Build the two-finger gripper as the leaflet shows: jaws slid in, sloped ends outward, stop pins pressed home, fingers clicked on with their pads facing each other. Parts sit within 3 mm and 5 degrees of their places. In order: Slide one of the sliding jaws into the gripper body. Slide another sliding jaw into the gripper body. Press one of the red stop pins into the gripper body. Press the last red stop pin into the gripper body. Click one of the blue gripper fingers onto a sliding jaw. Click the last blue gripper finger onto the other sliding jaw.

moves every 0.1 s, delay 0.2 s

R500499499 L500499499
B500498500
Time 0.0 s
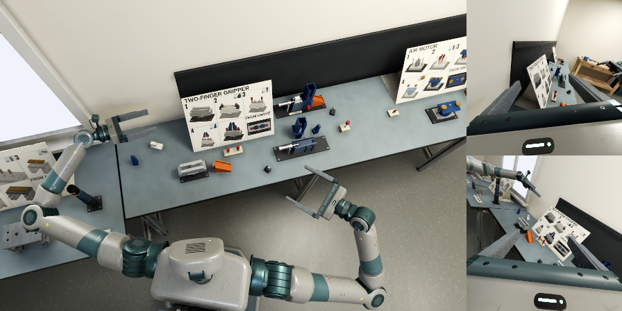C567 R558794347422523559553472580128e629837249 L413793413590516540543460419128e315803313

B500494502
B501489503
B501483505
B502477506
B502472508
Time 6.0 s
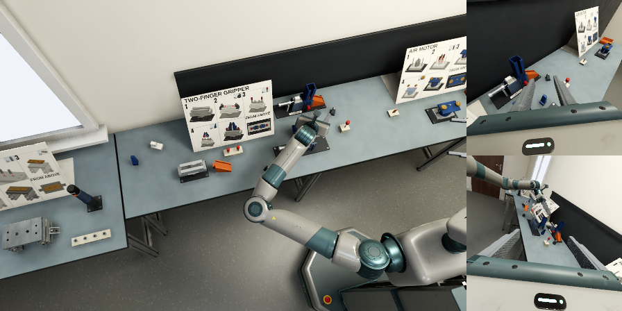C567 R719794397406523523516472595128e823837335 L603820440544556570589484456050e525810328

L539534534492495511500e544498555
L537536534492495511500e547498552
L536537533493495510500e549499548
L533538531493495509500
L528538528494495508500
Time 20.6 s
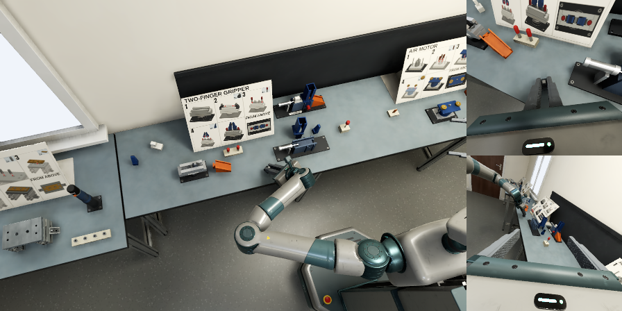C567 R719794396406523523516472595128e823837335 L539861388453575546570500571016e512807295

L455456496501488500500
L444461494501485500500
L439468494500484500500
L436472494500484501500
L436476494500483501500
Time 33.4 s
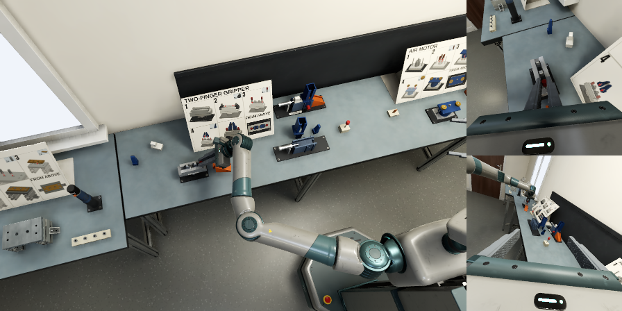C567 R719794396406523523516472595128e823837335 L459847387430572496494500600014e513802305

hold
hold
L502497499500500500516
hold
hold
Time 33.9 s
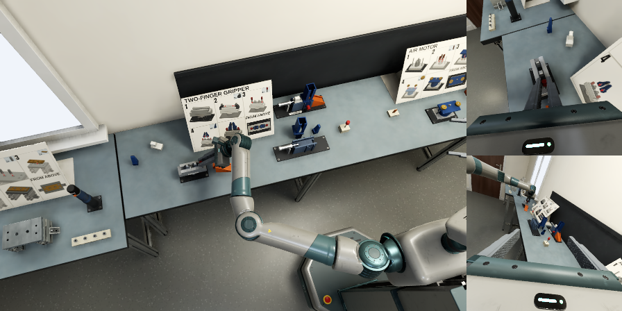C567 R719794396406523523516472595128e823837335 L459847387431573496494500600019e513801305

hold
L503494499
L508483500
L518471502500501500500
L530463506500502500503
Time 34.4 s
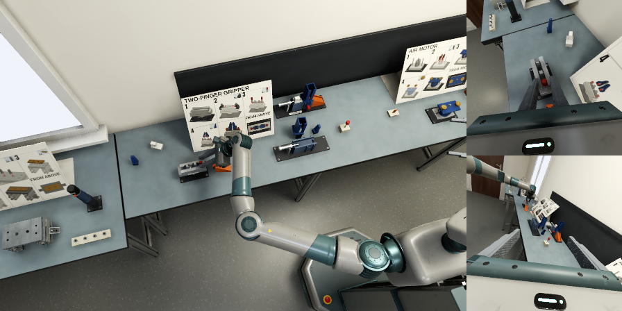C567 R719794396406523523516472595128e823837335 L460844387431573496494500600030e513801305

L541465512500505500506
L551476520500508500500
L556488525500511500504
L559499528500513500500
L559505529500513500500e508503521
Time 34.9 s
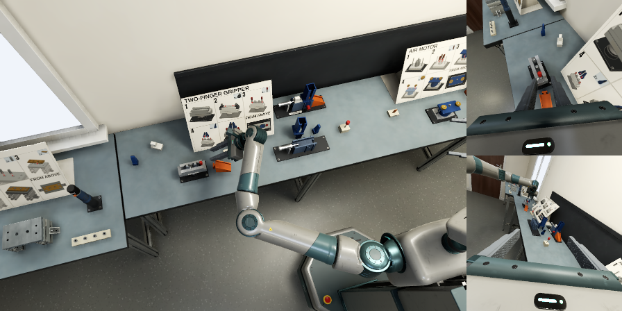C567 R719794396406523523516472595128e823837335 L478832394431572503504500600040e514798308

L559509529500513500500e508498521
L555515528500513500500e509496523
L549522527500512500500
L535528522500509500500
L518529515500506499500
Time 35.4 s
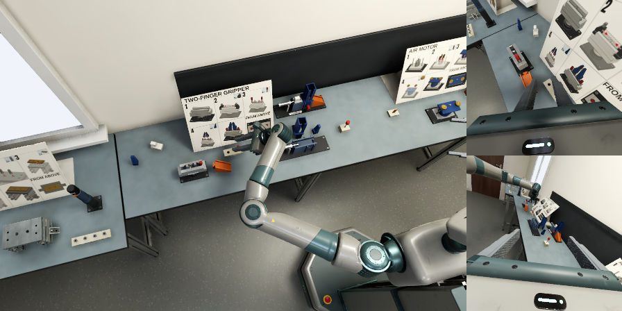C567 R719794396406523523516472595128e823837335 L503837407432572517524500597040e518798317

L504522507
hold
hold
hold
hold
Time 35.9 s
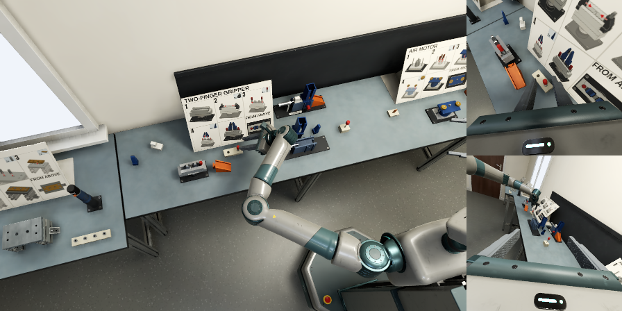C567 R719794396406523523516472595128e823837335 L508846411434572520529500596040e519802319

L495509501
L489518502
L485525503
L486525503
L488521503
L491517502
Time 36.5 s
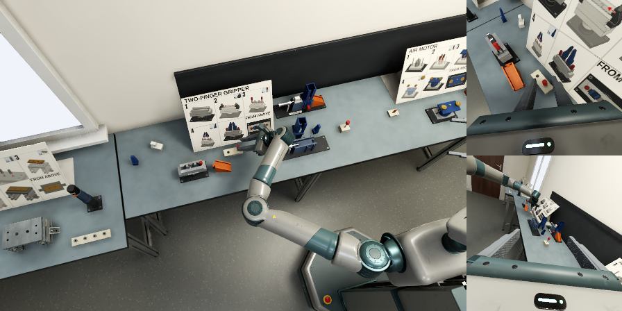C567 R719794396406523523516472595128e823837335 L504852412434572520528500596040e519805319

L494509501
hold
hold
L500499499
L500499499500500500460
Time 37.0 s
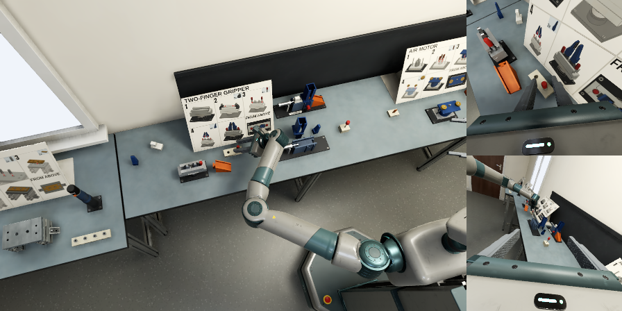C567 R719794396406523523516472595128e823837335 L501858413434572520529500596040e519807319

hold
hold
hold
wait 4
L500488499
L499476498
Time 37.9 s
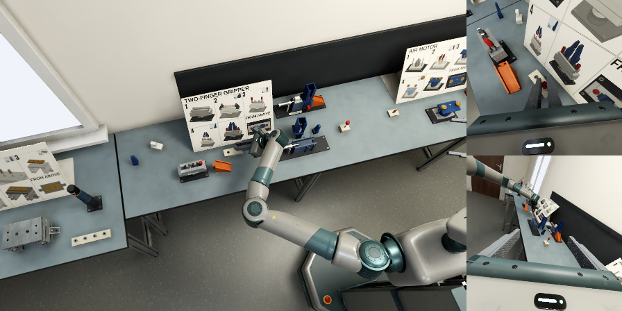C567 R719794396406523523516472595128e823837335 L501858413434572520529500596014e519807319

L492462495500499500500
L482456490500497500500
L469456484500495500500
L459460479500493500500
L453468476500493500500e492483484
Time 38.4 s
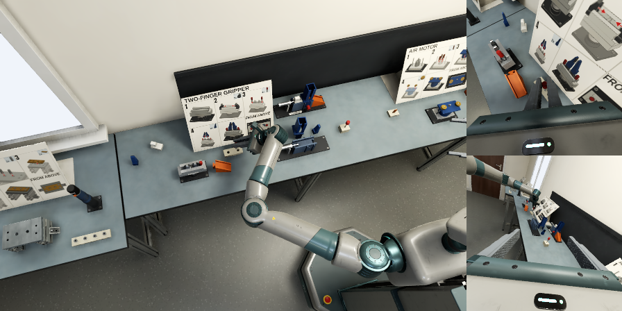C567 R719794396406523523516472595128e823837335 L495843410433572518526500597014e518800316

L450473474500492501500e492484482
L448476474501492501500
L447478473500492501500
L446479473500492500500
L446481472500492501500
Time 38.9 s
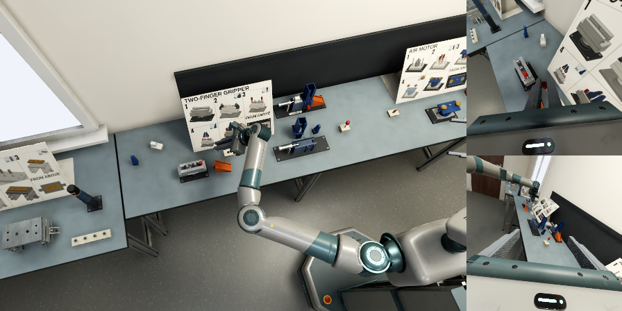C567 R719794396406523523516472595128e823837335 L473831400432572510514500599014e514794309

L446484472500492501500
L446486472500492501500
L445490472501491500500
L447497473501492501500
L457513478500493501500
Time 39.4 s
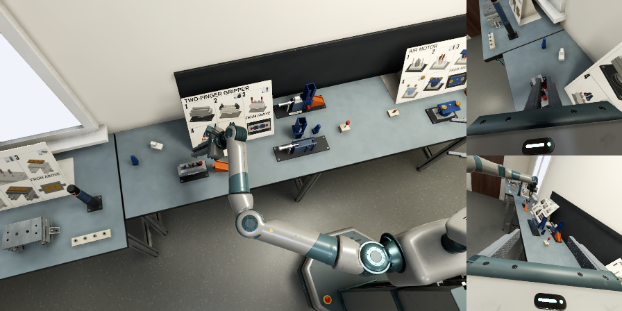C567 R719794396406523523516472595128e823837335 L448824387431573501501500600014e513791305

L469527484500495501500
L484532492
L494528497
L500517499
hold
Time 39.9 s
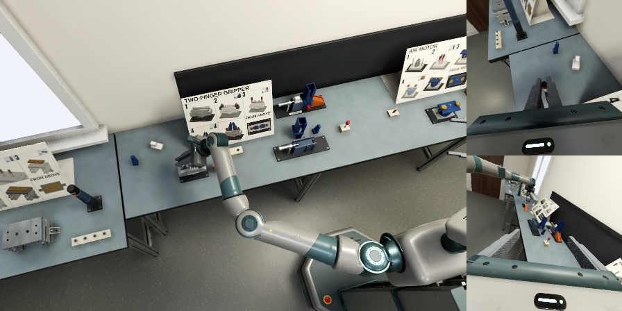C567 R719794396406523523516472595128e823837335 L435834381431572496494500600014e513794305

hold
hold
hold
L501504499
L501510499
L501515499
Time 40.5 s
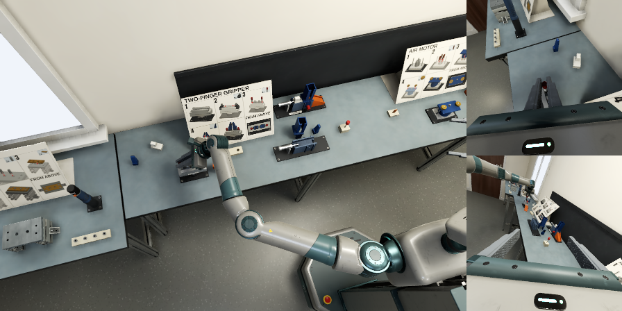C567 R719794396406523523516472595128e823837335 L435837381431572496494500600014e513795305

L501517499
L501515499
L501512499
L501509499
L501509499
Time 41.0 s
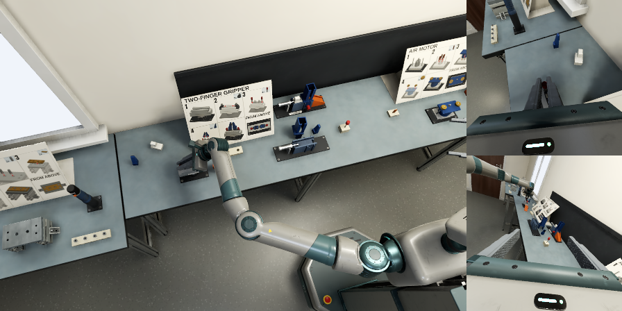C567 R719794396406523523516472595128e823837335 L435844381431572496494500600014e513798304

L501511499
L501512499e501501503
L501511499
hold
L501504499
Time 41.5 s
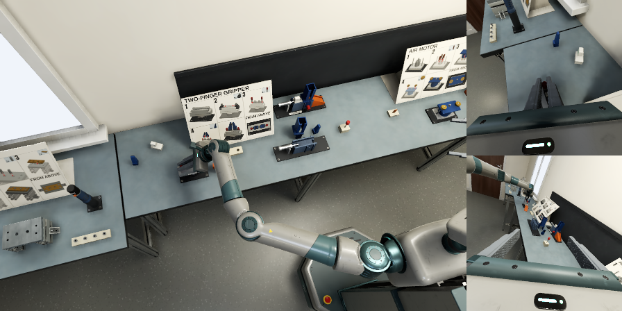C567 R719794396405523523516472595128e823837335 L435846381430571496494499600014e513799304

L501501499
L501499499
L501497499
hold
hold
hold
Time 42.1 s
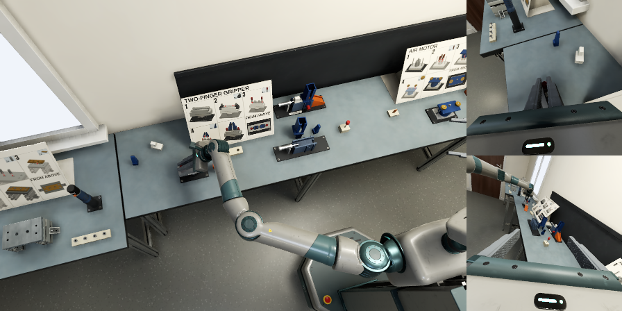C567 R719794397406523523516472595128e823837335 L435846381431572496494500600014e513798304

L502497499500500500516
hold
hold
hold
R495501501500500499491 L503493499
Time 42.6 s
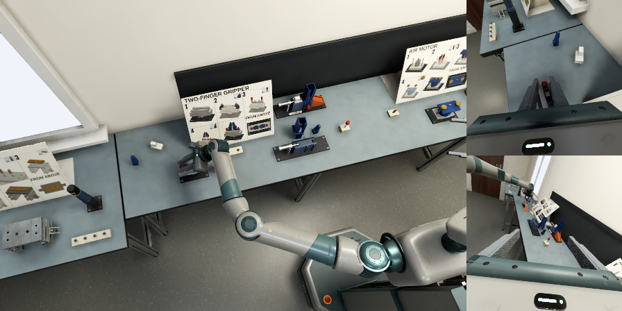C567 R719794396406523523516472595128e823837335 L435846381431572496494500600030e513798304

R485503505499499498500 L508483500
R475506509498498497484 L516474500500502500504
R469508512497497496500 L523471501500504500500
R467509513497497495500 L527471500500506500500
R468510513497497495485 L528474500500508500506
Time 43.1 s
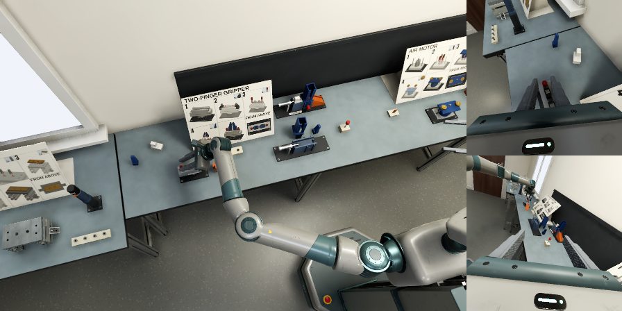C567 R711796399406527520513474596103e825829340 L440839381431572498496500600034e512796302

R471509512497498495500e494473533 L527480501500510499500
R472509511497498496500e482498538 L527485501500511499500
R473508511498498496500e471517542 L527487501500511499500
R468510513498498495486e458530550 L531487501500513500506
R459512517497497494500e447529558 L538486501500516499500
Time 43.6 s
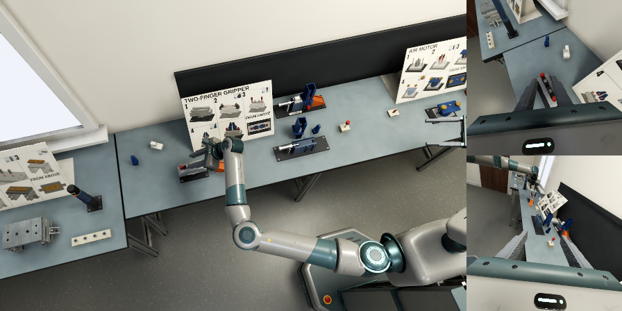C567 R697801405407535515507478597088e821821355 L452830382431572508511500599040e510793293

R449515520496496492487 L545486502499520499506
R445517522496495491500 L548486502499522499500
R445518522497495491490 L549487502500523499505
R446519521497495491500 L550488501500522499500
R446520521497495491491 L550489501500522499504
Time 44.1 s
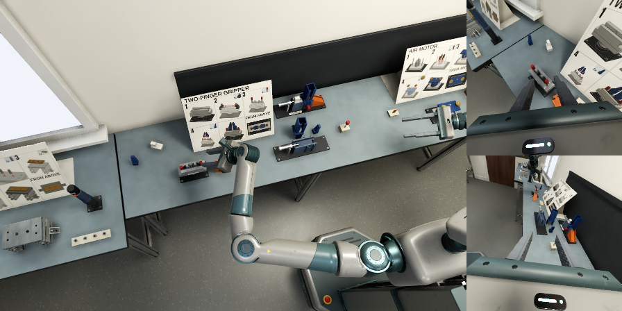C567 R675808414411546506498483599051e796829381 L471824383437572527540500592057e509791281

R447521521497495491500 L551490501500523499500
R447522522497495491495 L551491502500523499503
R448523522498495491500 L551492501499523499500
R448524522498495491500 L551493501499523499500
R449525522498495491500 L551493502500523499500
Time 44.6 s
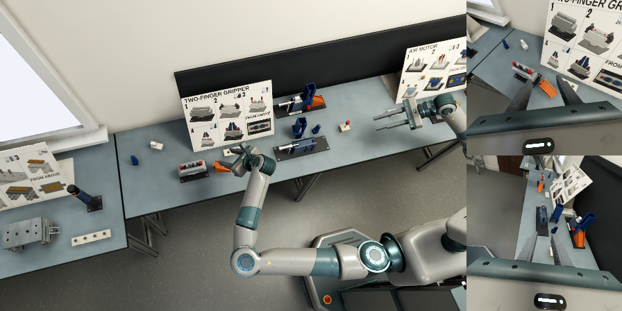C567 R651818424419558495487489599037e768828398 L493820384450573547569500573064e508790272

R449526521498495491500 L552494501500523499504
R450528521498495491500 L552494501500523499500
R451530521499495491497 L553495500500523499500
R452531521499495491500 L553495500499523499500
R453533519500495492500 L553496500499523499500
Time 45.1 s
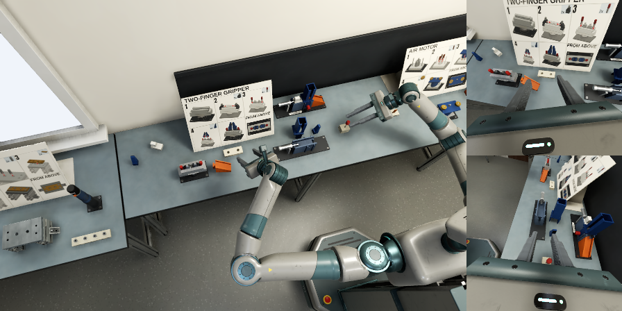C567 R627830434429569486476496597034e740823406 L516818385469573561590500545068e509789266

R456534517500496493500 L552496500500523499500
R463533513500497494500 L553496499500523499500
R474529507 L553496498500523499500e500497503
R486522503e483501497 L553496498500522500503e500497507
R495512501501500500500e490506497 L551497499500522500500e499497509
